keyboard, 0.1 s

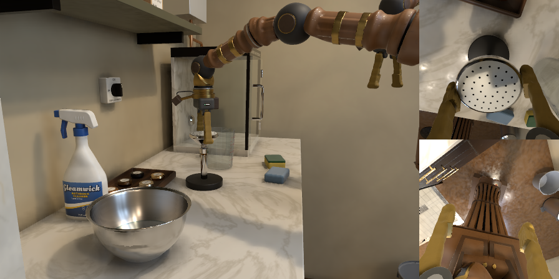R 504 30 909, 0 100 0, 87 0 49, 100. L -19 191 959, 0 100 1, -26 -1 97, 92. Camera 349, 0 21 98, 100 0 0

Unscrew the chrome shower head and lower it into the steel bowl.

L> k1 q12 x12
